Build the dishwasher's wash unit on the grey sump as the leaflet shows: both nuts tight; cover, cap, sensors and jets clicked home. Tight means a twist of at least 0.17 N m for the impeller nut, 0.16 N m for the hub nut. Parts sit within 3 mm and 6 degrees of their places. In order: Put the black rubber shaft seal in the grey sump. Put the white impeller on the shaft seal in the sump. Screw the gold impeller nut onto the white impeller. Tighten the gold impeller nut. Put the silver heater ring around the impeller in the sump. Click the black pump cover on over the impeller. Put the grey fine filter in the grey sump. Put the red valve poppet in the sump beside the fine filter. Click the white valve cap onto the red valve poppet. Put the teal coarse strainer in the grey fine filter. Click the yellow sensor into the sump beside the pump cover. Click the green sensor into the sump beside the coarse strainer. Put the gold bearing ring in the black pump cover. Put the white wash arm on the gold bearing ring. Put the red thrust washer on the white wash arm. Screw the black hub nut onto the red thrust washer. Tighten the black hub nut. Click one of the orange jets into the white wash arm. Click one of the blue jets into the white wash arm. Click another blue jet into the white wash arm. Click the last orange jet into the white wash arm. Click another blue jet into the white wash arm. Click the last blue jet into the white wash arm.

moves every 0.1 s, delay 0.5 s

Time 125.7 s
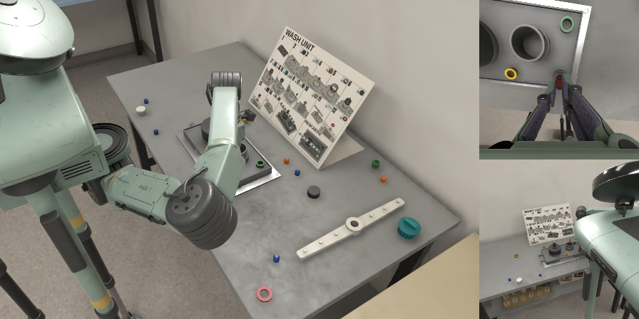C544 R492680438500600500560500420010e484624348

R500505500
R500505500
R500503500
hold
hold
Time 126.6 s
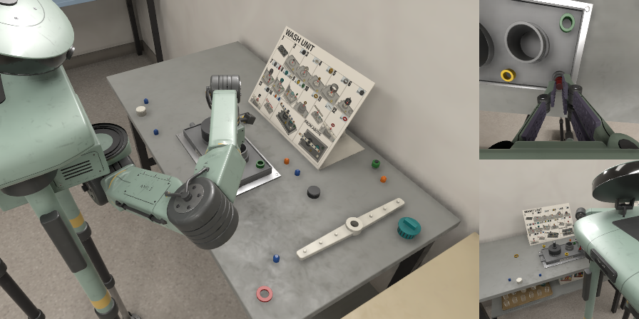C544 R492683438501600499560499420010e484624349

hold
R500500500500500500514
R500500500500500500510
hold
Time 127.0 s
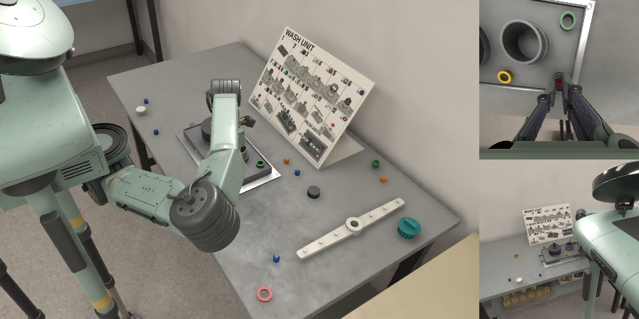C544 R492687438500600500560500420010e485627348

hold
R499495501
R497485502500499500500
R489480507500498500529
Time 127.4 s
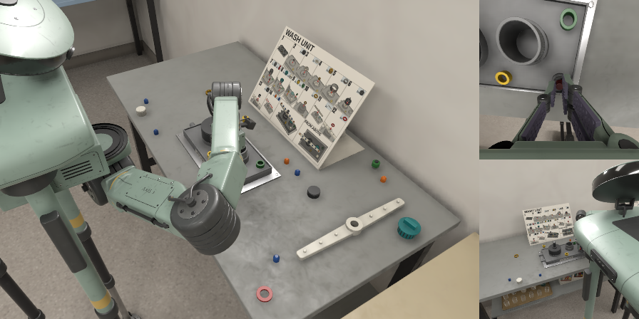C544 R492687438500600500560500420011e485627348

R476482515500498500500e514501516
R466488522500498500500e520501525
R461497526500497500500e519493532
R457501528500497501500e524498540
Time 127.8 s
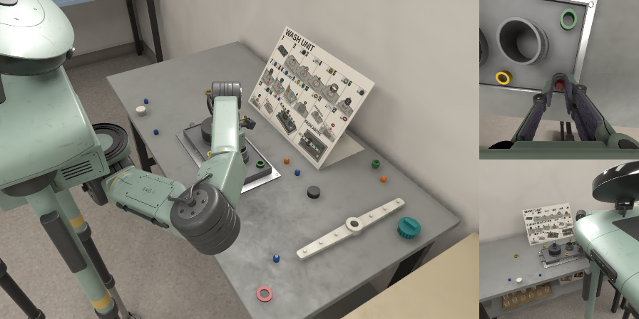C544 R491687438500600500560500420021e485627348

R455501529500497501500e525500547
R456501529500497501500e525502554
R457501530500497501500e524506560
R458501532501497501500e518504565
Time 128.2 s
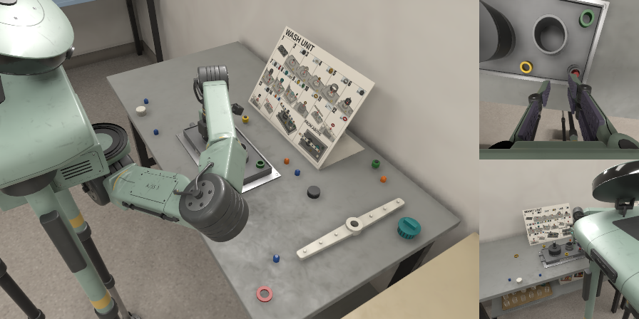C544 R482679444501600500562500422036e489625354

R459502534501496500500e513503569
R462502536500497500500e506501570
R463501537500497501500e501506570
R466501539501497501500e496509566
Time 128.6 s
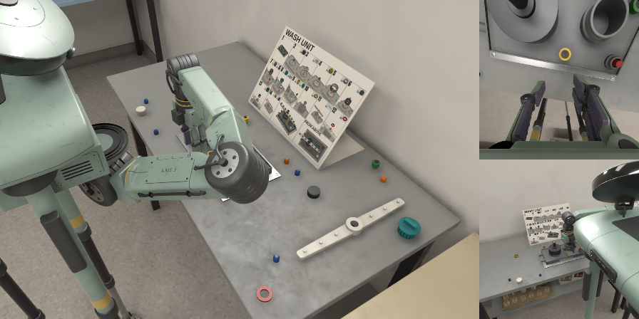C544 R463679457501600499566499425050e500624375

R467501540501497501500e489502560
R469501542501497500500e482495555
R472501543501497500500e480497550
R473501545501497501500e481512552
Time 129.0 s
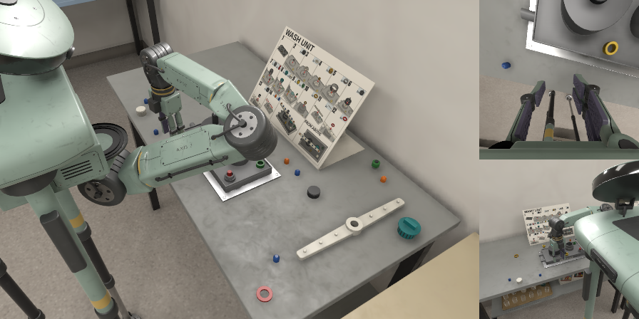C544 R443680473501600499570499428050e505625413

R474501546501497501500e479515550
R475502546501497500500e475507544
R475501547501496500500
R477507544501497500500
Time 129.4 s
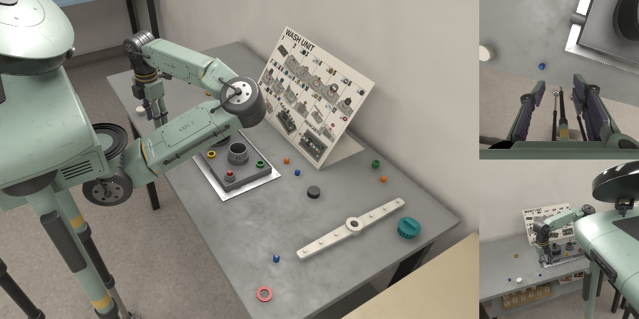C544 R430680489501600499573499431050e500625433

R482519537501498500500
R487525527
R494525514
R500518505
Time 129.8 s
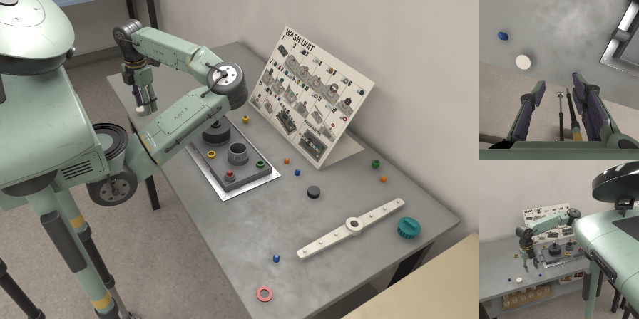C544 R419681508500600499576499435050e490629455

R501508501
hold
hold
hold
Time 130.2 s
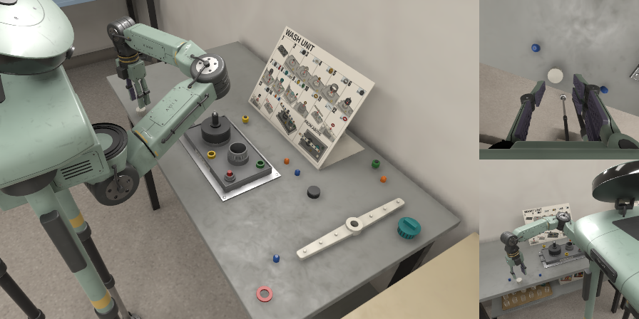C544 R410688524501600498578499438050e479632468

R501506500501499500500
R501512500
R501514500
R501512500
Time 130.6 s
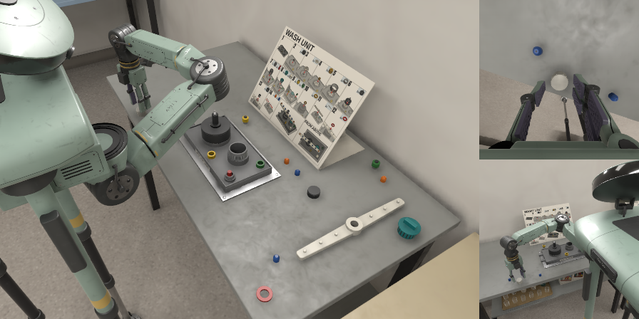C544 R409692525500600499578499438050e479634469

R500508500
R500504500
hold
hold
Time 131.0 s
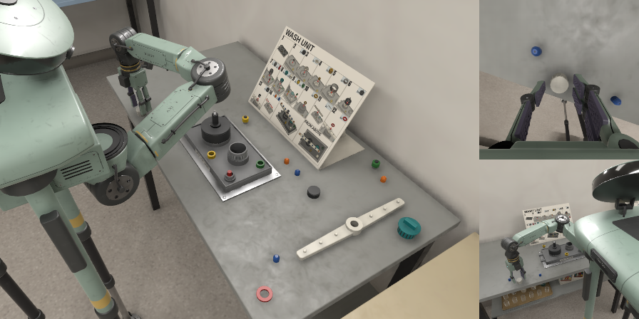C544 R410696526500600500579500438050e480635469

R500500500500500500475
hold
hold
hold
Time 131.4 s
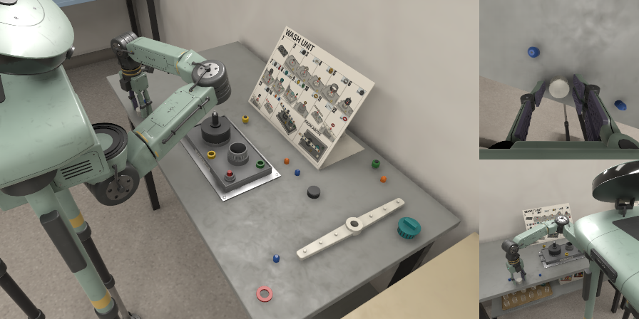C544 R410699525500600500579500438050e480636469

hold
hold
hold
hold
R500498500
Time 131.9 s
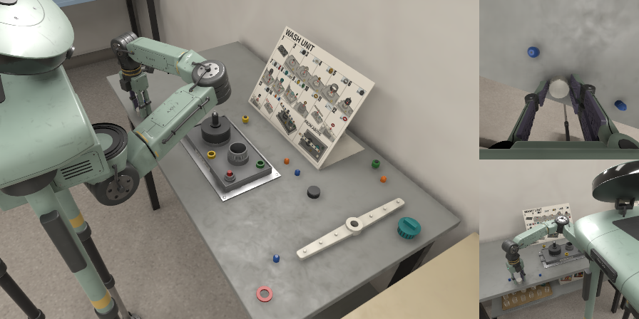C544 R410699525500600500579500438036e480637469

R500491500
R500483500
R500480500
R500482500
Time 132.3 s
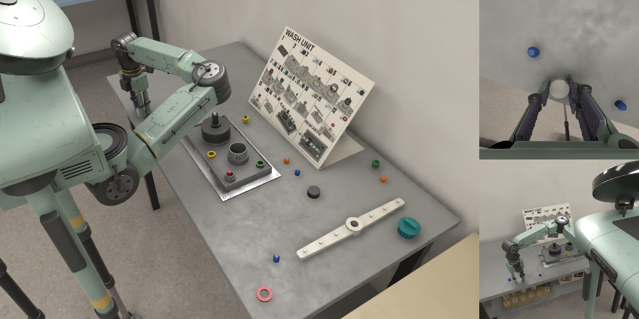C544 R410699525500600500579500438032e480637469

R500489500
hold
hold
R504494496e504500496
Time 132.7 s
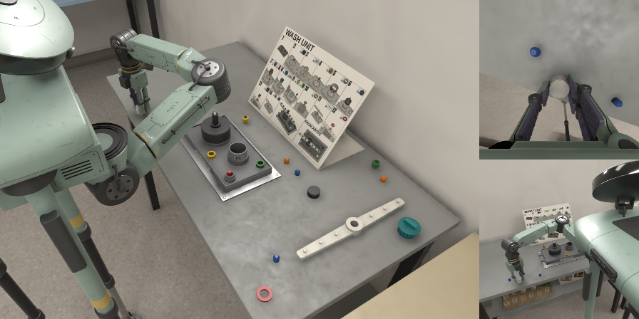C544 R410695525500600500579500438032e480635469

R510488489e510499490
R521488478e520496478
R531492467
R536493461
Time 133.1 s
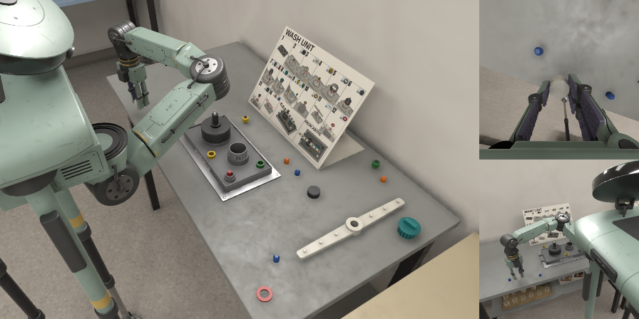C544 R410690525500600500579500438032e480632468

R538493459
R538494459
R539494459e527506451
R538494460
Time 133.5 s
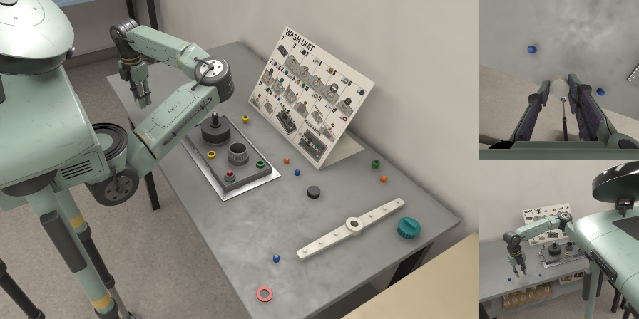C544 R416686519500600501579500438032e488631459

R538494460
R538494460
R537494460
R538494459e504498438
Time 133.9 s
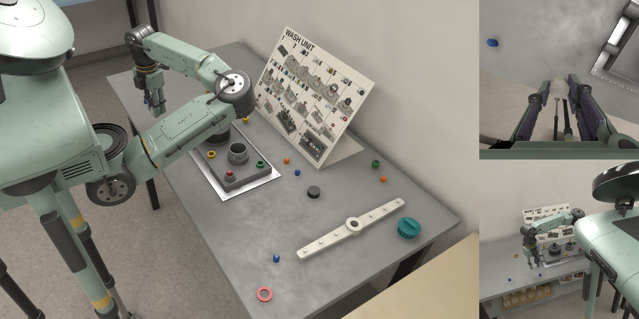C544 R431683503500600501579501438032e498631443

R538494459e500498435
R537493460e494497436
R537494461e489498437
R537494460e483496437
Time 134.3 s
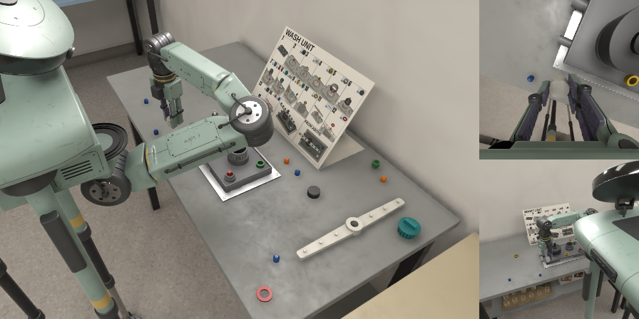C544 R449680484500600501579501438032e508635413

R537494460e479497441
R537493461e475496445
R537496462e473497451
R533505466e473497459
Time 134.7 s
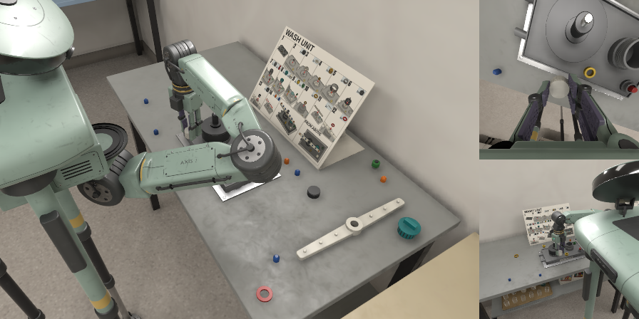C544 R464677468500600501579501438032e508634391

R528515470e476500467
R517521482e486505480
R507522493
R502515499
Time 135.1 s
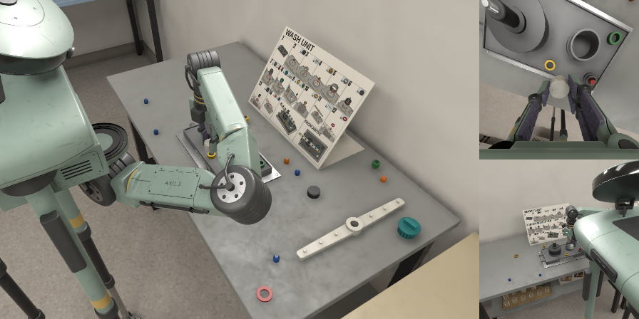C544 R480675450500600501579501438032e499634364

R500506500
hold
R500500500
hold
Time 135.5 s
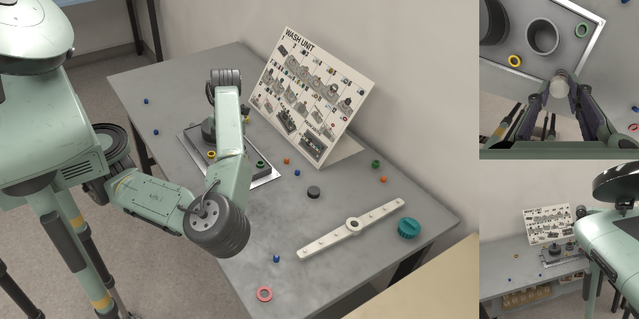C544 R491680438500600501579501438032e489635349

hold
R500502500
R500505500
R500506500
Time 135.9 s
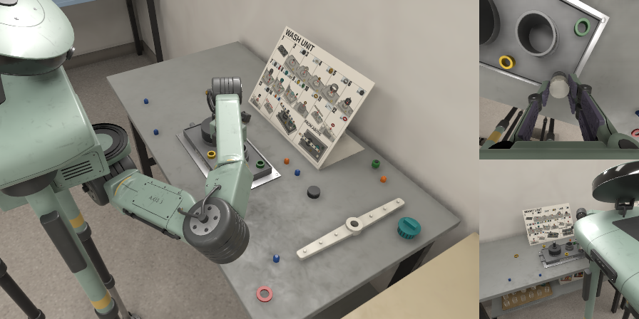C544 R492684438500600500579500438032e489636348

R500505500
R500503500
hold
hold
R500505500
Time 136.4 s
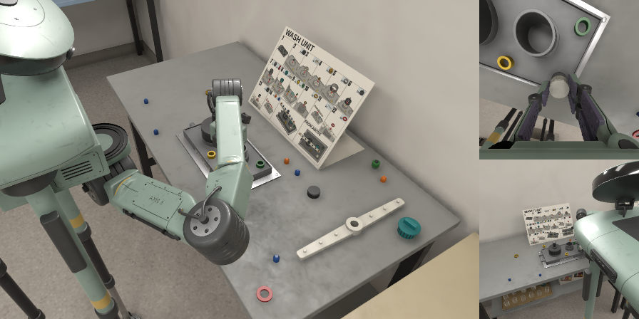C544 R492685438500600500579500438032e489637348

R500509500
R500513500
R500516500
R500514500
hold
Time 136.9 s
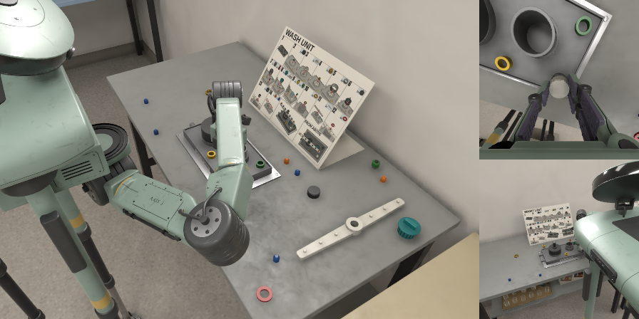C544 R492687438500600500579500438032e489638348

hold
R500502500
R500500500
R500499500
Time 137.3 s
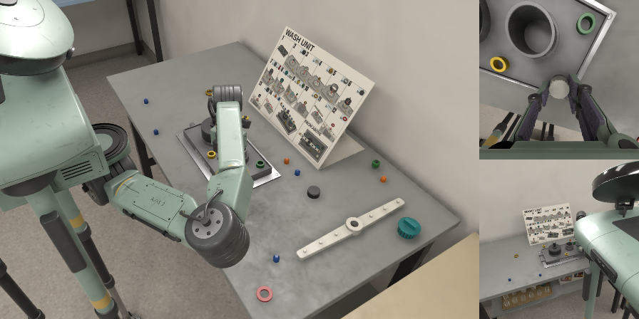C544 R492689438501600501579500438032e490639348

hold
hold
R500499500499501500515
R500499500499501500510
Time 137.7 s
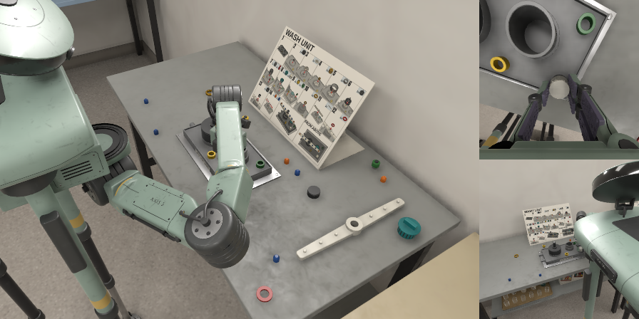C544 R492689438500600501579500438032e490639348

hold
hold
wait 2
R500494500
R500484500
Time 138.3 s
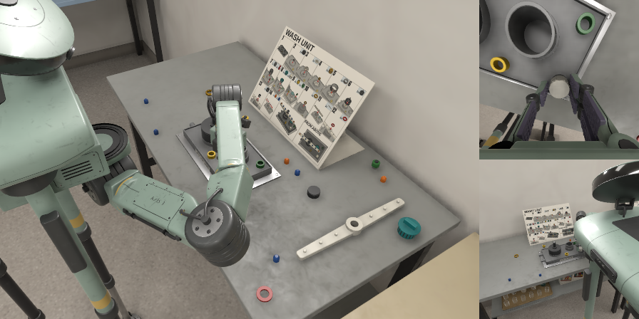C544 R492689438500600500578500438041e490638348

R500477500
R500476500
R500483500
R500492500
hold
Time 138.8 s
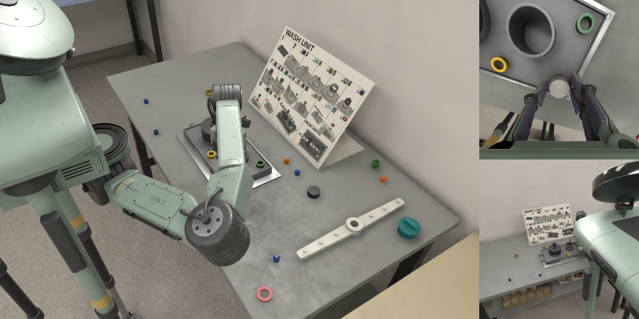C544 R492688438500600500578500438042e490638348

hold
hold
B505494500
B514485500
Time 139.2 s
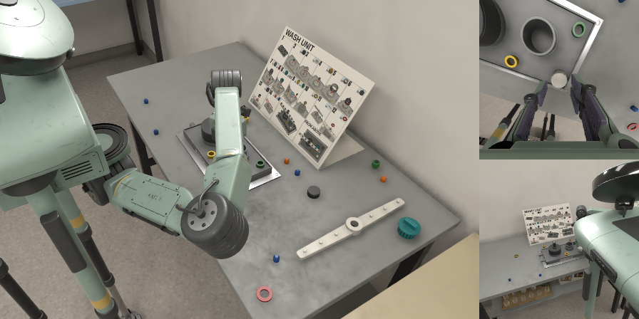C544 R492679438501600500578499438042e489633349

B523476500
B527472500
B525474501
B518481501
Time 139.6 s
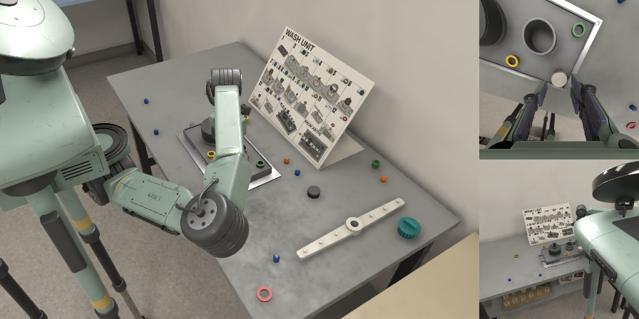C544 R492678438500600500578499438042e489633349

B509491500
hold
hold
hold
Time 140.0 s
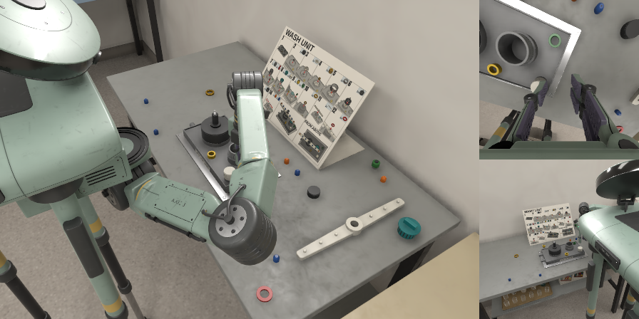C544 R506678434500600500578500438042e501633346

hold
hold
hold
R506494498500497500500
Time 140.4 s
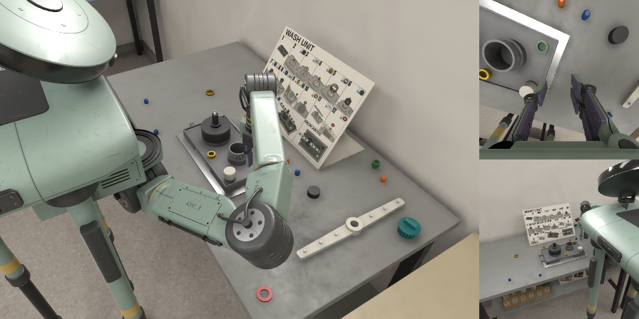C544 R511678433500600500578500438042e508633344

R514490495500492500486
R527494490500488500500e493496494
R539500485500484500500e492500491
R545502482500482500500e494502492
R548503482500482500500e495500494
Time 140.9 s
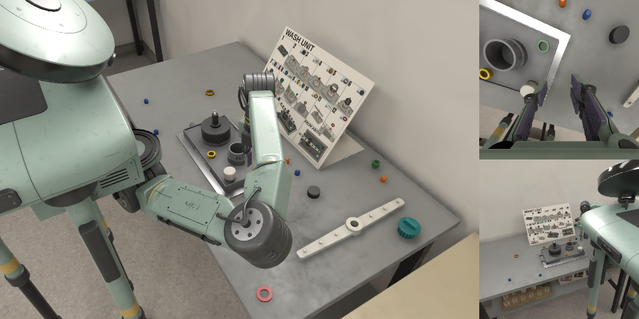C544 R510678433500600500578500438042e507633344

R549503482500481499500e499504497
R549503482500481499500e501502500
R549504481500481499500e501496503
R549503481500481499500e504499505
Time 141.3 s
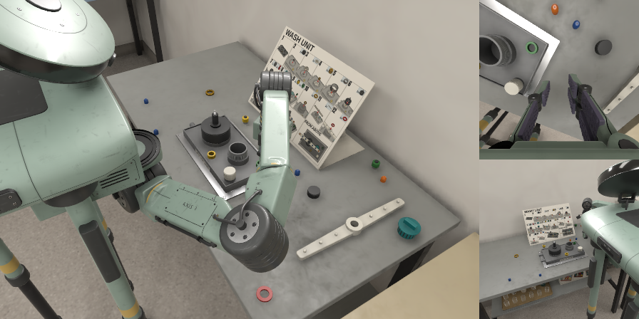C544 R522676428500600500588500452029e506633342

R549503482500481499500e509508507
R549503482500481499500
R549503482499481499500
R548503482499481499500
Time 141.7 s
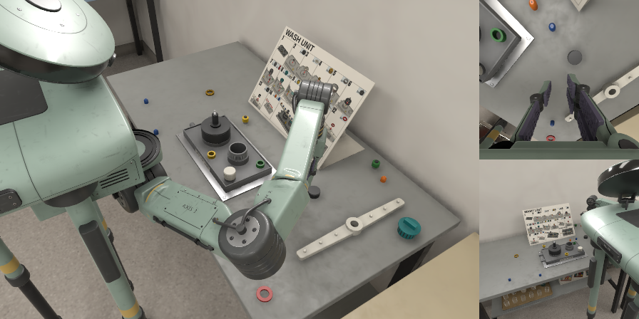C544 R542677421499600500598501478028e505634340

R549503483500481499500
R548504483500481498500
R548503482499481498500
R548503482499481499500
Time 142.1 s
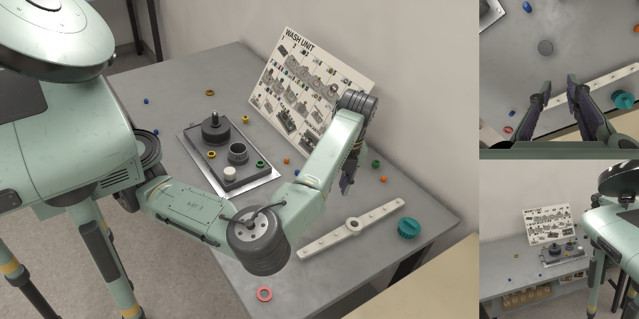C544 R564678412499600501600501507028e508637343

R547505483500481499500
R543509485500483498500
R529515490499490498500
R514518496
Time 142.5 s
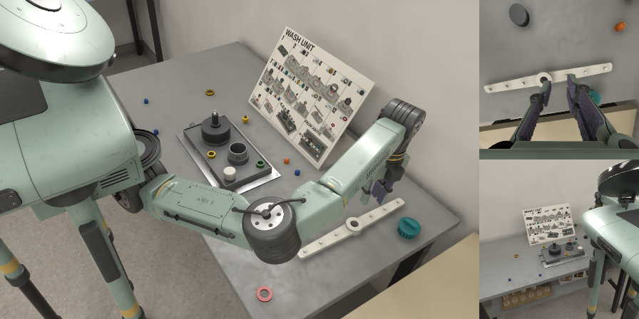C544 R585680404499600501594501535028e515639351

R505513499
hold
hold
hold
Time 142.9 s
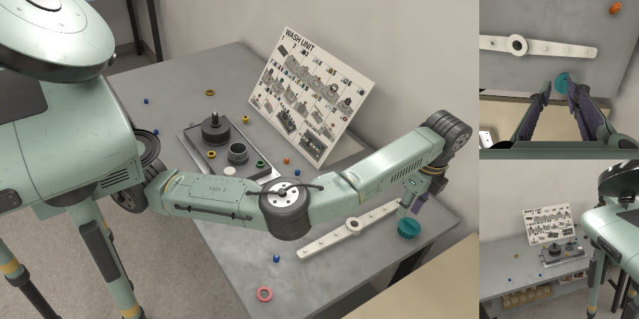C544 R606683396499600501580500560028e524641368

R501505501
R501509501
R501511501
R500510500500501500500
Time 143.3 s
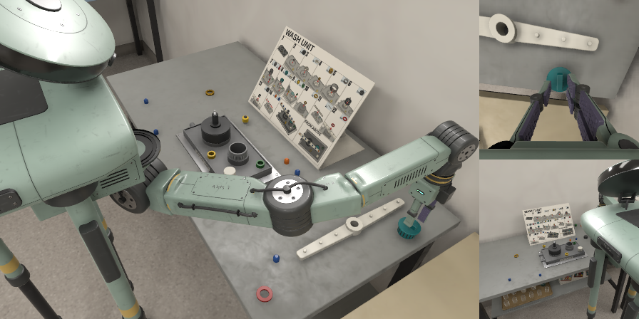C544 R608687395500600500579500561028e524643368

R500508500
hold
R500501500
R500500500500500500478
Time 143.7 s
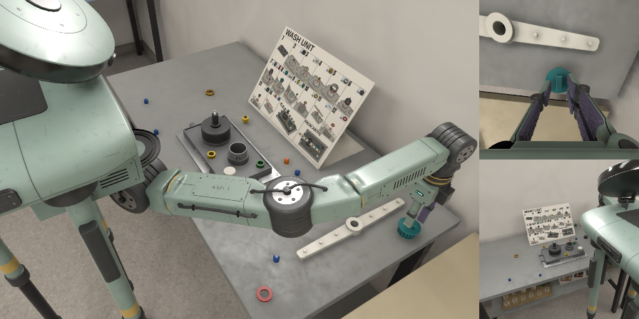C544 R608689396500600500579500561028e524644368

hold
hold
hold
hold
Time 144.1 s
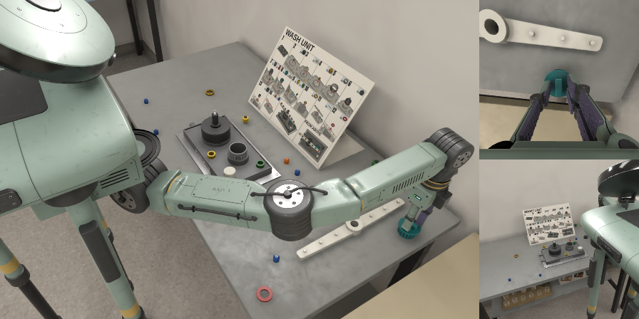C544 R609692396500600500580500560028e524645367

hold
hold
hold
R500499500
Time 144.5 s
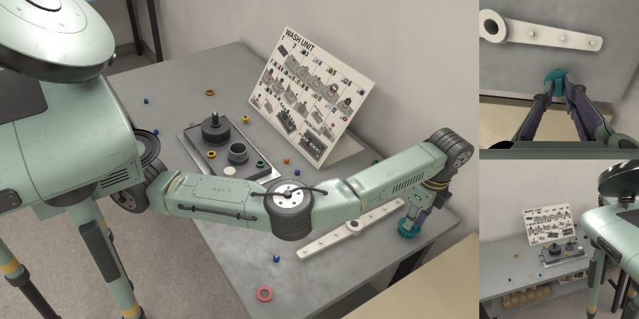C544 R609692396500600500580500560016e524645367

R500491500
R500483500
R500480500
R500482500
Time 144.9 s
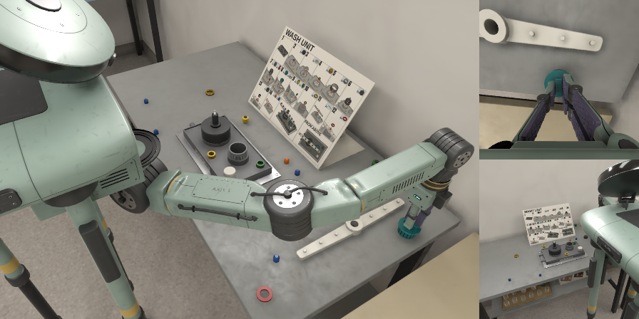C544 R609692396500600500580500560011e524645367

R500489500
R500496500
hold
hold
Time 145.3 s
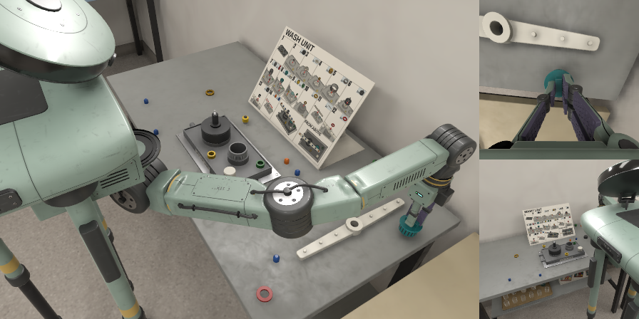C544 R609689396500600500580500560011e524643368

R495494503
R488488507500501500500
R475487513
R463490520500501500500
R456492525501501501500
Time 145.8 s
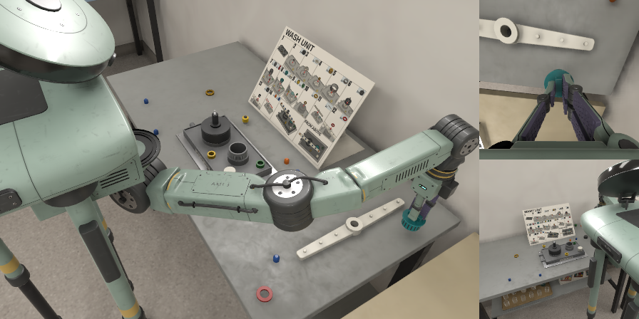C544 R609684396500600500580500560011e524641369

R454492526501502501500e485487478
R454493526e485484482
R452493527501502502500e488488486
R454493526
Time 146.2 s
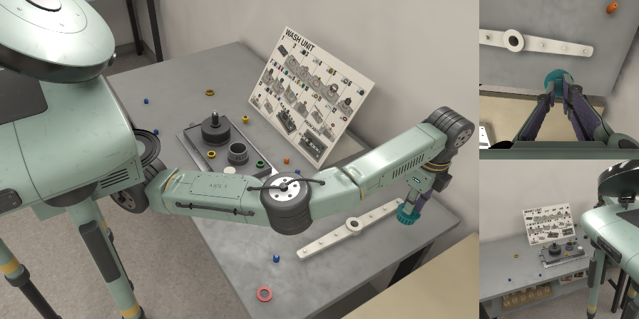C544 R603680399501600500580500560011e522639364

R454492526500501501500
R454492526500501501500
R453492527500502501500
R453492527
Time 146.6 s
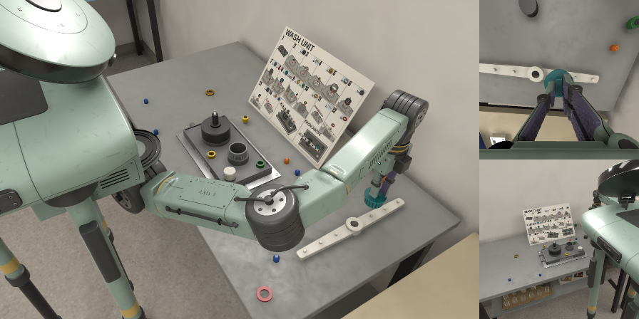C544 R583676410502600500581499558011e515634353

R455492526501501501500
R455493527501502501500e501496504
R455493526e504497508
R453492527e503491511
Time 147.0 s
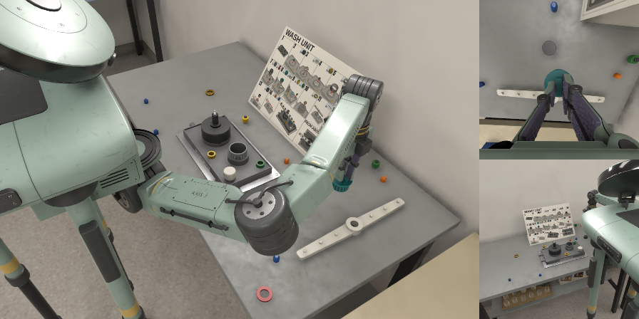C544 R563673421501600500583499556011e511630350

R454492527500501501500
R453492527501502501500
R454492527501502501500
R455492527e508491523
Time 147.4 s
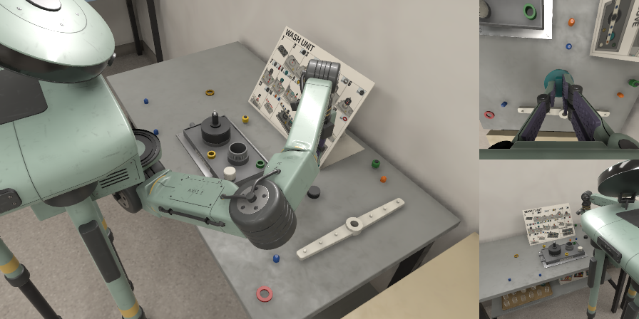C544 R543670433501600500584499554011e510627350

R455494526500501501500e514500527
R459500524e516505528
R466507520500501501500e511502524
R478515512
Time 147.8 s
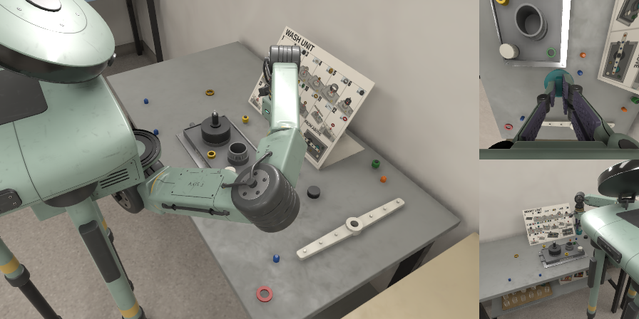C544 R523667444501600500585499553011e511621356

R491518505
R498513502
R500506501
hold
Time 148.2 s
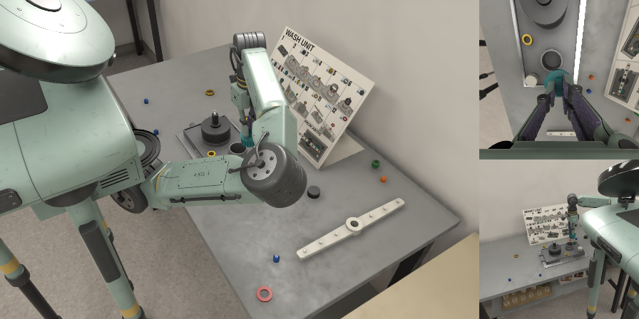C544 R504665455501600500586499551011e515619367

R500500500
hold
hold
R500504500
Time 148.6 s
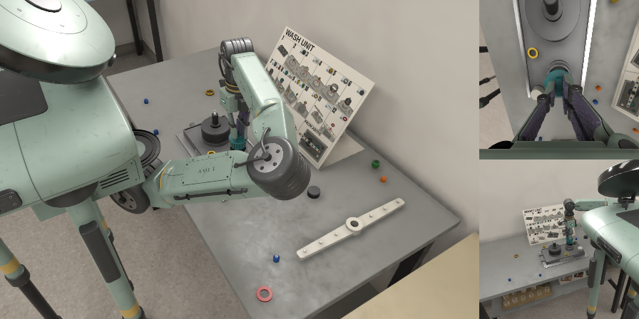C544 R498671458500600500586500550011e517621371

R500507500
R500508500
R500507500
hold
hold
